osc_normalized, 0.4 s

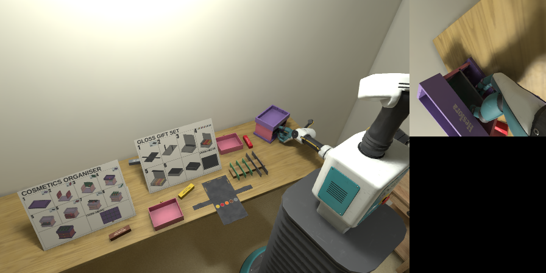R 597 -386 847, 96 28 0, 8 -28 -96, 26, tips 15 27 124, 24 67 125, 7 68 125, -10 40 66, -21 39 60. Base. Camera -178 667 1981, 60 -40 -69, -57 -82 -2

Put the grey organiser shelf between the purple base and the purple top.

[-0.280, -0.106, 0.110, -0.094, 0.038, 0.071, 0.33, 0.000, 0.000, 0.000, 0.000, 0.000, 0.000, -0.006, -0.019, 0.002, 0.000, 0.000, 0.000, 0.000, 0.000, 0.000, 0.000, 0.000, 0.000]
